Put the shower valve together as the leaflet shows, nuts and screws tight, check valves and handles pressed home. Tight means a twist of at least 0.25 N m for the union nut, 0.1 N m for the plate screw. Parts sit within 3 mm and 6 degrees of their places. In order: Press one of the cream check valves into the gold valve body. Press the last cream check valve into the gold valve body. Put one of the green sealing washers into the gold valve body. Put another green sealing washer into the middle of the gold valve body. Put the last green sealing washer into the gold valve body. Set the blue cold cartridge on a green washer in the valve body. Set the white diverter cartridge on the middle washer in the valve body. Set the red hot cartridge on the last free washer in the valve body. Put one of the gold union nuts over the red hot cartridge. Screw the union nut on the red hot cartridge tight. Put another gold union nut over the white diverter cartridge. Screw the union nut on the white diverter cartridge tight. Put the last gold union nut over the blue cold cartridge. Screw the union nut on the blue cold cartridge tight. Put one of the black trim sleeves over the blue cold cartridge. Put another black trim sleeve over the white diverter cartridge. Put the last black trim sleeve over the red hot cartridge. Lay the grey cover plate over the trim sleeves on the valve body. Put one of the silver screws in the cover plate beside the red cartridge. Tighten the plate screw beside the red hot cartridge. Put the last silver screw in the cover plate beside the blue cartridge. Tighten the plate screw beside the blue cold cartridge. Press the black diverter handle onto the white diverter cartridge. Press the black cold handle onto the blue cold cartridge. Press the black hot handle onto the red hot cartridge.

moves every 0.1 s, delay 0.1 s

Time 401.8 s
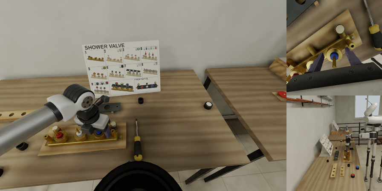C547 R454625312500600500598500481068e413553232 E494547

hold
hold
R501500500
hold
hold
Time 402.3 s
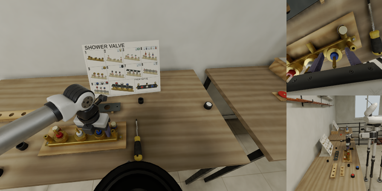C547 R454625312501600500599500488068e413552233 E494547

hold
R500500500500500500460
R500500500500500500460
R500500500500500500460
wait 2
R500500500500500500460
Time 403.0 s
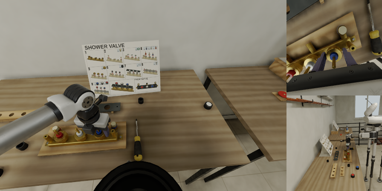C547 R454625312500600500599500488046e413552233 E494547

R500500500500500500490
R500500500500500500490
R500500500500500500490
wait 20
R500500500500509500500
R501500500500525500500
R501500500500537500500
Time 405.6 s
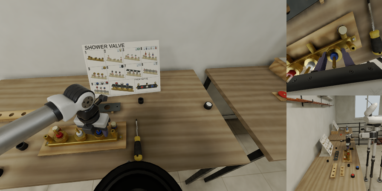C547 R454625312500600500599500487045e413552233 E494547

R501500500500542500500
R500500499500543500500
R500500499500543500500
R500500499500543500500
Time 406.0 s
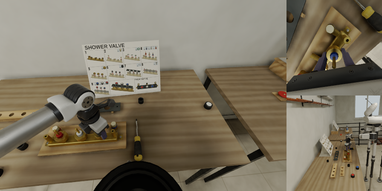C547 R454625312500600500576500435045e412556233 E494547

R500500500500543500500
R500500500500543500500
R499500500500543500500
R499500500500543500500
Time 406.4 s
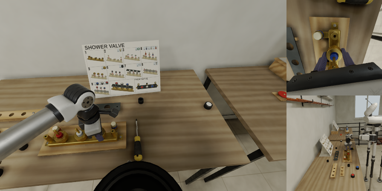C547 R454625312500600500526500403045e411560233 E494547

R499500500500543500500
R500500500500543500500
R500500500500543500500
R500500500500543500500
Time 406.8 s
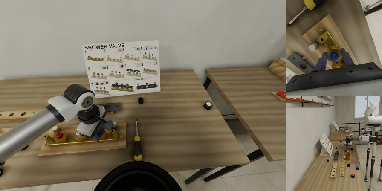C547 R454625312500600500467500406045e410564233 E494547

R499500500500543500500
R500500500500543500500
R500500500500543500500
R500500500500543500500
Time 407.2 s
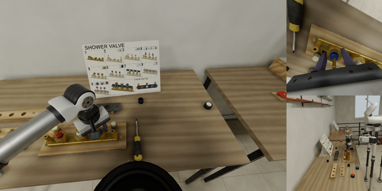C547 R454625312500600500424500435045e410568233 E494547

R500500500500543500500
R500500500500543500500
R500500500500534500500
R500500500500518500500
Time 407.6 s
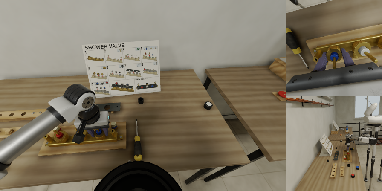C547 R454625312500600500400500496045e409571234 E494547

hold
hold
R500500500500500500523
hold
hold
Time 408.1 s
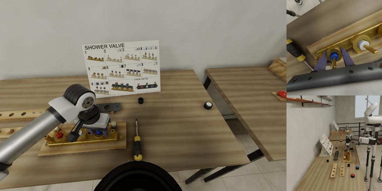C547 R454625312500600500401500512045e409572234 E494547

hold
hold
hold
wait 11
R500500500500493500500
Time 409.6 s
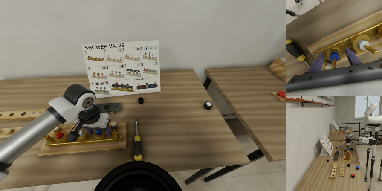C547 R454625312500600500401500512068e409572234 E494547

R500500500500481500500
R500500500500471500500
R500500500500467500500
R500500500500466500500
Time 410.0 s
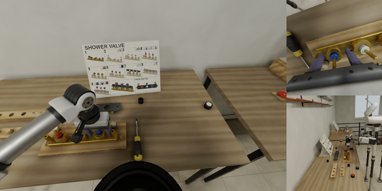C547 R454625312500600500401500490068e410570234 E494547

R500500500500467500500
R500500500500467500500
R500500500500467500500
R500500500500467500500
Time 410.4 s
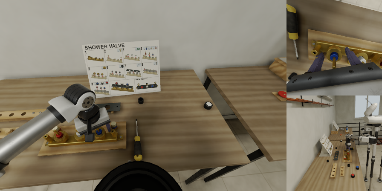C547 R454625312500600500413499451068e410568234 E494547

R500500500500467500500
R500500500500467500500
R500500500500467500500
R500500500500467500500
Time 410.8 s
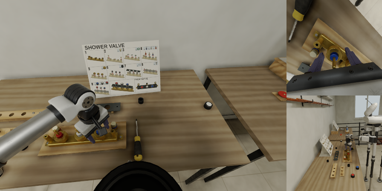C547 R454625312500600499449499414068e410565233 E494547

R500500500500467500500
R500500500500466500500
R500500500500466499500
R500500500500467500500
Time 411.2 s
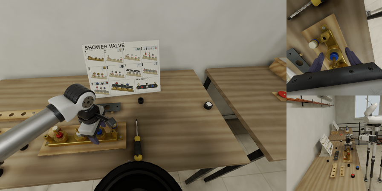C547 R454625312500600499493499400068e411562233 E494547

R500500500500467500500
R500500500501467500500
R500500500501467500500
R500500500500467500500
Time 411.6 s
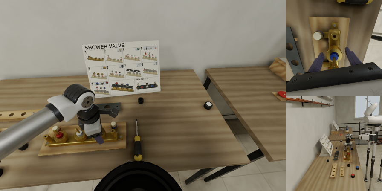C547 R454625312501600500539499408068e411559233 E494547

R500500500500467500500
R500500500500467500500
R500500500500467500500
R500500500500467500500
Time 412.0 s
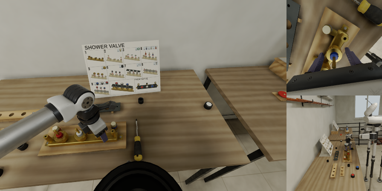C547 R454625312500600500576500435068e412555232 E494547

R500500500500467500500
R500500500500467500500
R500500500500474500500
R500500500500486500500
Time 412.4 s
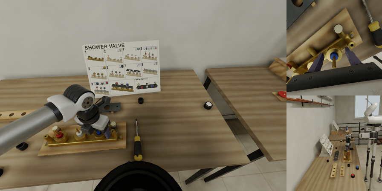C547 R454625312500600500597500476068e413551232 E494547

hold
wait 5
R500500500500500500460
R500500500500500500460
R500500500500500500460
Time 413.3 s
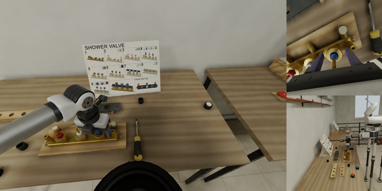C547 R454625312500600500599500488068e414550232 E494547

hold
R500500500500500500460
R500500500500500500490
R500500500500500500490
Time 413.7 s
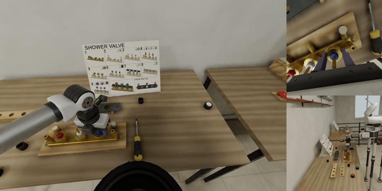C547 R454625312500600500599500488045e414550232 E494547

R500500500500500500490
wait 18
R500500500500509500500
R500500500500525500500
R500500500500537500500
R500500500500542500500
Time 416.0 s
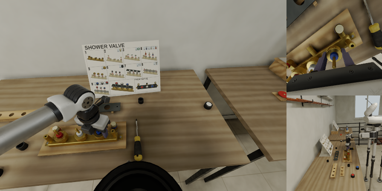C547 R454625312500600500596500473045e413552232 E494547

R500500500500543500500
R500500500500543500500
R500500500500543500500
R500500500500543500500
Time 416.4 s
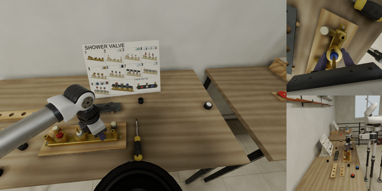C547 R454626312500600500559500420045e412556232 E494547

R500500500500543500500
R500500500500543500500
R500500500500543500500
R500500500500543500500
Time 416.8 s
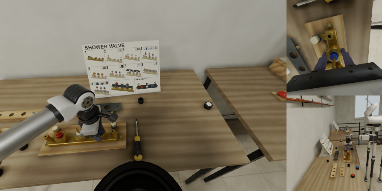C547 R454626312500600500511500401045e411560233 E494547

R500500500500543500500
R500500500500543500500
R500500500500543500500
R500500500500543500500
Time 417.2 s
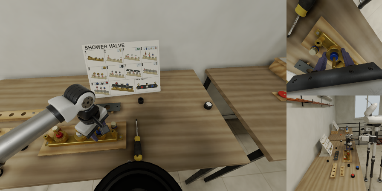C547 R454626312500600500447500415045e410564233 E494547

R500500500500543500500
R500500500500543500500
R500500500500543500500
R500500500500543500500
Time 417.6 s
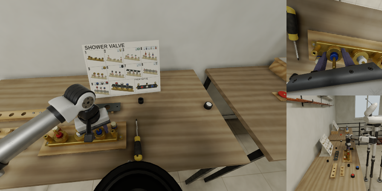C547 R454626312500600500408500460045e410567234 E494547

R500500500500543500500
R500500500500534500500
R500500500500518500500
hold
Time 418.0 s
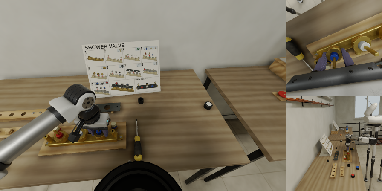C547 R454626312500600500401500511045e409570234 E494547

hold
R500500500500500500523
hold
hold
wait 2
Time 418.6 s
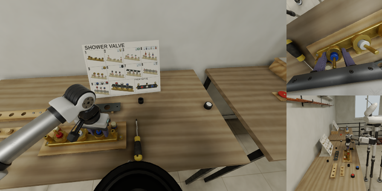C547 R454626312500600500401500513054e409571234 E494547

hold
hold
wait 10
R500500500500493500500
R500500500500481500500
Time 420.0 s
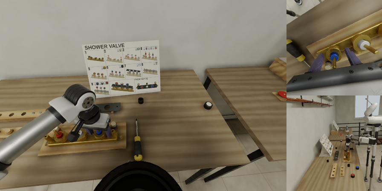C547 R454626312500600500401500513068e409571234 E494547

R500500500500471500500
R500500500500467500500
R500500500500466500500
R500500500500467500500
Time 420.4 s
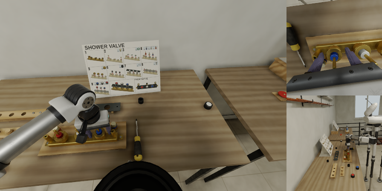C547 R454626312500600500404500473068e410569234 E494547

R500500499500467500500
R500500499500467500500
R500500500500467500500
R500500501500467500500
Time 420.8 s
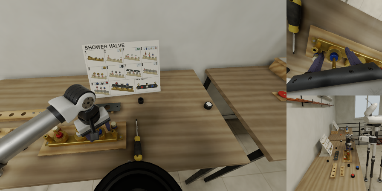C547 R454626312500600499422499437068e410566233 E494547

R500500500500467500500
R500500500500467500500
R500500500500467500500
R500500500500467500500
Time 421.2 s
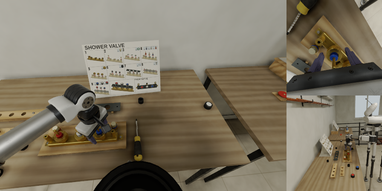C547 R454626312500600499464499407068e410563233 E494547

R500500500500466500500
R500500500500466500500
R500500500501467500500
R500500500501467500500
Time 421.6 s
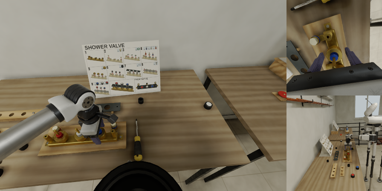C547 R454626312500600499510499401068e411560233 E494547

R500500500500467500500
R500500500500467500500
R500500500500467500500
R500499500500467500500
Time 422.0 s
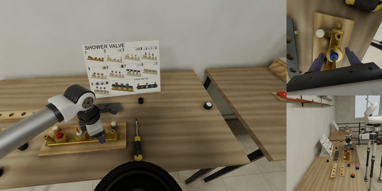C547 R454626312500600500554500416068e412557233 E494547

R500499500500467499500
R500500500500467499500
R500501500500467500500
R500500501500467500500
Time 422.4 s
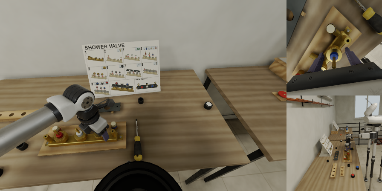C547 R454626312501600500586499449068e413554232 E494547

R500500500500467500500
R500500500500473500500
R500500500500500500500
hold
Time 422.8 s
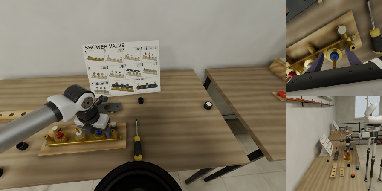C547 R454626312501600500599499484068e414550233 E494547

hold
hold
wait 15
Re497509500
Re493525499
